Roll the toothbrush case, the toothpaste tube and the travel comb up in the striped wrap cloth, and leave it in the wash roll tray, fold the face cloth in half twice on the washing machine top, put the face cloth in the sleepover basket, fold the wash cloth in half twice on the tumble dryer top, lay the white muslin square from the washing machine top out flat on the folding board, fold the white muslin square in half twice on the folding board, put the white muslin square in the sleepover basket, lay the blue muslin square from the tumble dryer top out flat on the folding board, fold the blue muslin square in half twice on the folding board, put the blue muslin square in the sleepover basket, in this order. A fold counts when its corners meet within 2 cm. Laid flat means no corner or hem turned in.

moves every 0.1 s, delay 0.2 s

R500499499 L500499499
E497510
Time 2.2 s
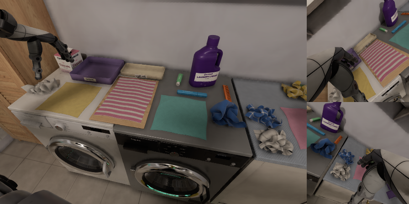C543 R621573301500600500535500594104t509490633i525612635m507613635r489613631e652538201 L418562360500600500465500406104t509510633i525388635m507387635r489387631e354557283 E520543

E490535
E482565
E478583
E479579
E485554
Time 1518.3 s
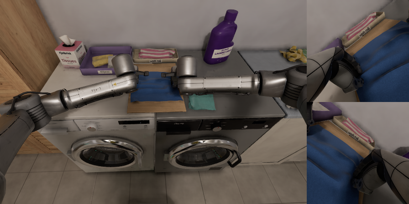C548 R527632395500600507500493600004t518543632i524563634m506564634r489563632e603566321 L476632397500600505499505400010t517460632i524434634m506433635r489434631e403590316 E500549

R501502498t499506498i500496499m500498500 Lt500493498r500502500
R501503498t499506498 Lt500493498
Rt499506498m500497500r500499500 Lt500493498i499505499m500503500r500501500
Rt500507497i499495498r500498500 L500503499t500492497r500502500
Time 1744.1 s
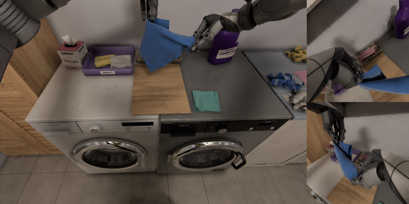C549 R534561365440579484475500597000t517544635i526556636m506554635r489551631e617484284 L499546385501599490499490401000t518453632i525439635m506442634r489446631e422526330 E500549

R507474500505498484500t503524491e485481490 Lt501486494
R507474500504498484500t503524491e491488492 Lt501486494
R505480500503499488500t503524491e495494496 Lt501486494
R502490500502499494500t503523491 Lt501486495
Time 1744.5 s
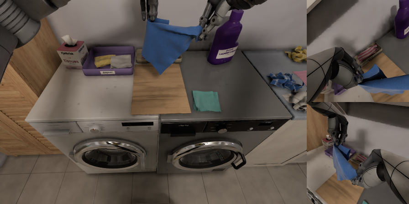C549 R538551366460591489472499596000t517544635i526555636m506554635r489551631e610474278 L499546385501599490499490401000t518453632i525439635m506442634r489446631e422526331 E500549

Rt503523491 Lt501486495
Rt503523491 Lt501486495
Rt503523491 Lt501486494i497512496
Rt503523491 Lt501486494m500504499r500501500
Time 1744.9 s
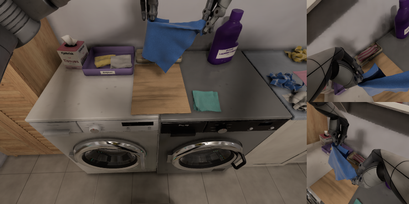C549 R540547367467594490471500596000t517544635i526556636m506554635r489551631e609472276 L499546385501599490499490401000t518452633i525439636m506442634r489446631e422526330 E500549

Rt503523491 Lt501486494i498513495
Rt503523491 Lt501486494
Rt503523491 Lt501485494i498513495m500504498
Rt503523491 Lt501485494
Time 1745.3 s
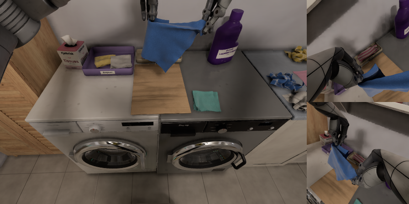C549 R540547367467594490471500596000t517544635i526556636m506554635r489551631e609472276 L499546385501599490499490401000t518453633i525440636m506443635r489446631e422526331 E500549

Rt503523491 Lt501485494
Rt503523491 Lt501485494m500505498
Rt503523491 Lt501485494
Rt503523491 Lt501485494i497513495r500501500
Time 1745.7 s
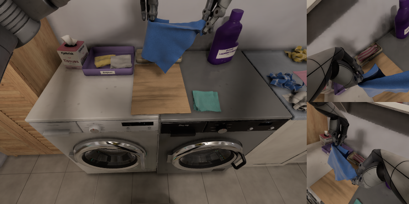C549 R540547367467594490471500596000t517544635i526556636m506554635r489551631e609472276 L499546385501599490499490401000t518452633i526440636m506443635r489446631e422526330 E500549

Rt503523491 Lt501485494
R497496499500500499500t503523491 L499502498500500497500t501485494
R493490500501500498500t503523491e499502506 L500507497501499493500t501485494
R490485501501500497500t503523491e501504507 L500512496502499489500t501485494
R490484501501500496500t503523491e501505508 L501513496503500487500t501485493
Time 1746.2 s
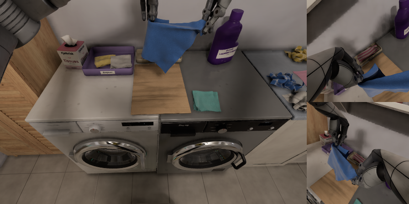C549 R539547367468594490471500596000t517544635i526556636m506554635r489551631e609472276 L499546385502599490499490401000t518453633i525440636m506443635r489447631e421527330 E500549

R490484501501500496500t503523491e499504508 L501513497502500487500t501485493
R490484501501500497500t503523491e499504508 L501514497502499488500t501485494
R491485501501500497500t503523491e496502508 L501514496502499488500t501485494
R491484502502500497500t503523491e492498506 L501514496502499487500t501484494
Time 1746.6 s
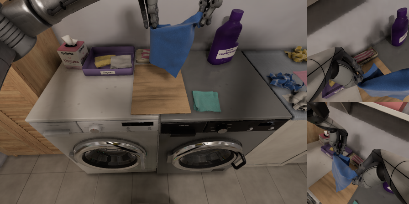C549 R536541368472596491471500596000t517544635i526556636m506554635r489551631e610473277 L501552384519598493499493400000t518453633i525440636m506443635r489447631e414536330 E500549

R490484502502500497500t503523491 L501514496502500487500t501484494
R490485501501500497500t503523491 L501514496502500487500t501485493
R490484501501500497500t503523491 L502514496502499488500t501484493
R490484501501500497500t503523491 L502514497502499488500t501484493
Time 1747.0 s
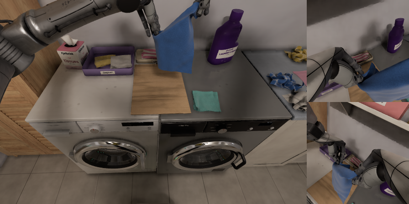C549 R533535369477597493471500596000t517544635i526555636m506554635r489551631e607472279 L502558383536593496499497400000t518453633i525440636m506443635r489447631e407547328 E500549

R493488501501500497500t503523491 L502511498502500490500t501484494i497513495
R497494499t503523491 L500505498t501484494
Rt503523491 Lt501484493
R501498498t503523491 Lt501484493i498514495
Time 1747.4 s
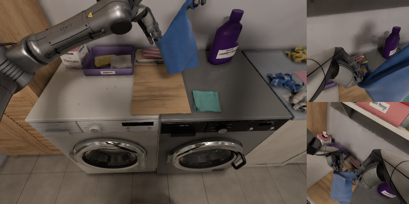C549 R529529370481598494471500596000t517544635i526556636m506554635r489551631e603469280 L504563383551586499499500400000t518453633i525440636m506443635r489447631e403558325 E500549

Rt503523491 Lt501484493m500506498r500501500
Rt503523491 L500500499t501484493
Rt503523491 L499500499500500499500t501486494i497512495m500505498r500499500
Rt503523491 L499500499500500498500t500493497i498506497m500501499r500496500
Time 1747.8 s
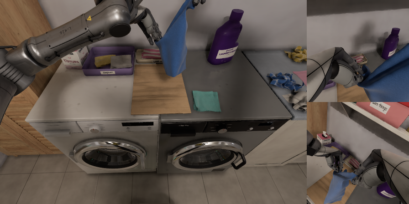C549 R529529370481598495471500596000t517544635i526556636m506554635r489551631e603469280 L504564383552585499499500400000t518453633i526441636m506443635r489448631e402559325 E500549

Rt503523491 L498500499500500498500t499502500i499501499m500498500r500493500
Rt503523491 L498500499500500498500t498509501i499495499m500493500r500489500
Rt503523491 L498500499500500498500t499507501i499499499m500496500r500494500
Rt503523491 L498500499500500498500t498510501i499495500m500494500r500494500
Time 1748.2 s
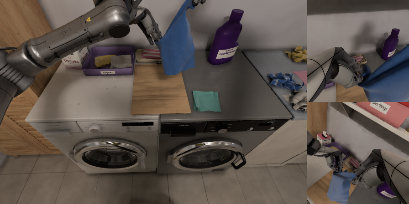C549 R529529370481598495471500596000t517544635i526556636m506554635r489551631e603469280 L504564383554584499499500400000t518453633i526440636m507443635r489444631e402560325 E500549

Rt503523491 L499500499500500498500t498510500i500494500m500493500r500494500
Rt503523491 Lt499507500i500494500r500494500
Rt503523491 Lr500496500
Rt503523491
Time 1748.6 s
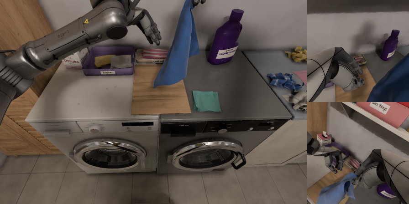C549 R529528370481598495471500596000t517544635i526555636m506554635r489551631e603469280 L503564383556583499499499400014t516465634i524435635m507435635r489435631e401561324 E500549

Rt503523491 Lt500499500
Rt503523491
Rt503523491
Rt503523491
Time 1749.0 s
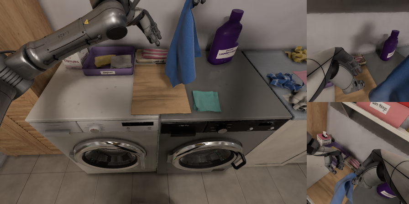C549 R529529370481598495471500596000t517544635i526555636m506553635r489551631e603469280 L503564383556583499499499400020t515468634i525432635m507431635r489431631e401562324 E500549

Rt503523491 L501499498
Rt503523491
Rt503523491
Rt503523491
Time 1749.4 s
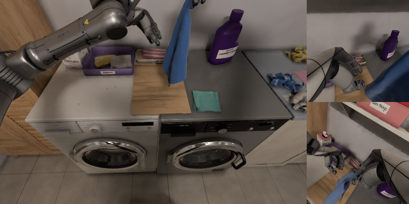C549 R529529370481598495471500596000t517544635i526555636m506553635r489551631e603469280 L503564383556583499499499400019t516467634i525432635m507431635r489431631e401562324 E500549

Rt503523491
Rt503523491 L499499499t500501500i500498500m500499500r500499500
Rt503523491 L493497498500500497500t499504500i500496500m500496500r500496500e492501496
Rt503523491 L485494497500501493500t500502500i500499500m500499500r500499500
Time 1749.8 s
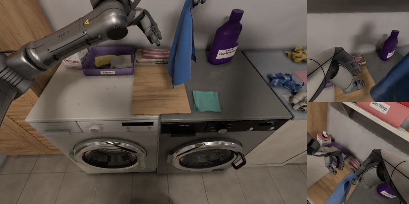C549 R529529370481598495471500596000t517544635i526555636m506553635r489551631e603469280 L503564383556583499499499400019t516467634i525432635m507431635r489431631e401562324 E500549

Rt503523491 L479493495500502491500t499504500i500497500m500497500r500496500
Rt503523491 L478494495500503490500t500501500i500499500m500499500r500499500
Rt503523491 L478495495500503490500t499504500i500495500m500495500r500495500
Rt503523491 L480497495500503489500t500501500i500499500m500499500r500499500
